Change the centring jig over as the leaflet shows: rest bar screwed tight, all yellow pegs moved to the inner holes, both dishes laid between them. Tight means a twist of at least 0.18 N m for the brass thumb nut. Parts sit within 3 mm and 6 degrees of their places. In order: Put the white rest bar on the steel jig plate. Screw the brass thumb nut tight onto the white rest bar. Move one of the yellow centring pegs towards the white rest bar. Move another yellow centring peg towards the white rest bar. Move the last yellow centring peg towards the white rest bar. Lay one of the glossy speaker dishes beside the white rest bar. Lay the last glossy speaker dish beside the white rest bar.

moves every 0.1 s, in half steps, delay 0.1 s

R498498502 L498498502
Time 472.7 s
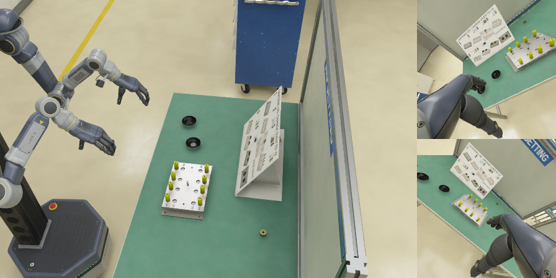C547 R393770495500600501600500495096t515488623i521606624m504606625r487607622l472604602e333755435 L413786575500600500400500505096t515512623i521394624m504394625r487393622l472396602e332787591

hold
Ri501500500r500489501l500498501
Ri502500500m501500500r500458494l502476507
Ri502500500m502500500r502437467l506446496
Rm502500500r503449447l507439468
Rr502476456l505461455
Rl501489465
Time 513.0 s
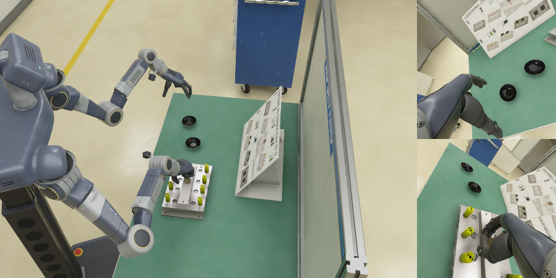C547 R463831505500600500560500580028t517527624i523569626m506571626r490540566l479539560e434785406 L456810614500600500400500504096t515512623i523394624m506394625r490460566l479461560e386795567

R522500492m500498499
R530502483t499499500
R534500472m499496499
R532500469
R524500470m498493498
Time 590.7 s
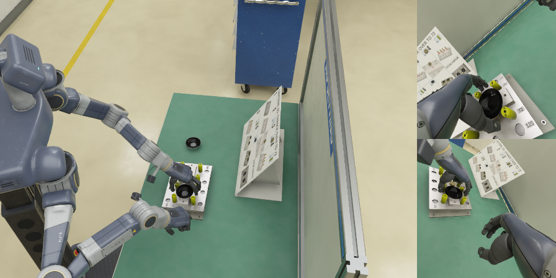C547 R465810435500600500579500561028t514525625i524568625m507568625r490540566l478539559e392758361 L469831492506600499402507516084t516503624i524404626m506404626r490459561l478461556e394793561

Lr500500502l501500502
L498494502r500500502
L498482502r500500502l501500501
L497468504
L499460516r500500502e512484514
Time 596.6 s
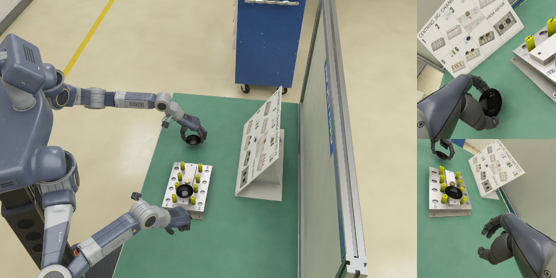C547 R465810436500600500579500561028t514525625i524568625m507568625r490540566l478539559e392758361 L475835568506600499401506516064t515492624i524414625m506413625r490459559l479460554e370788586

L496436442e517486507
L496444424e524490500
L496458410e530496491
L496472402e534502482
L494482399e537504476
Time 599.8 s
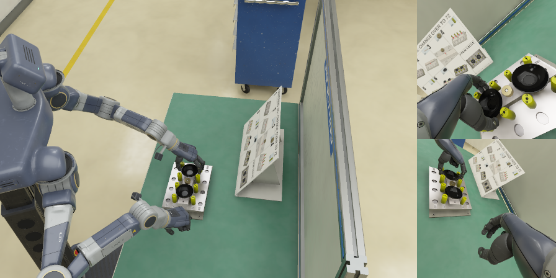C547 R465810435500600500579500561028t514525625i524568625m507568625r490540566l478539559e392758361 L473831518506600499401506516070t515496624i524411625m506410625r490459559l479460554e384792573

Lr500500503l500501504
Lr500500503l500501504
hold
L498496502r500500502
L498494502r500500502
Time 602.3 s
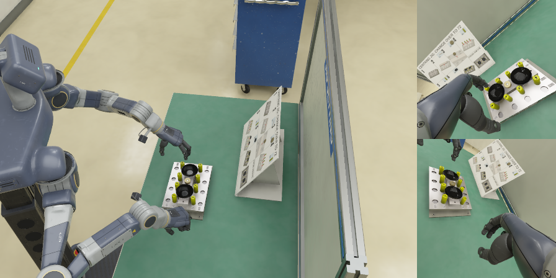C547 R465810435500600500579500561028t514525625i524568625m507568625r490540566l478539559e392758361 L458810521500600501401500516083t515502624i524404626m506404625r490460566l478461560e383788579

hold
hold
hold
hold
hold
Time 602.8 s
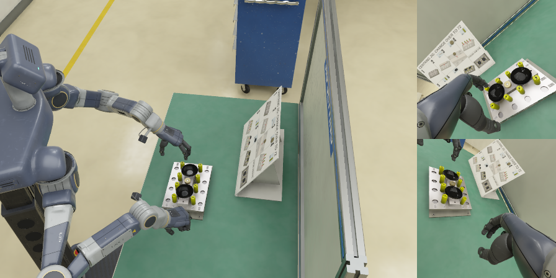C547 R465810435500600500579500561028t514525625i524568625m507568625r490540566l478539559e392758361 L458810521500600501401500516083t515502624i524404626m506404625r490460566l478461560e383788579

done
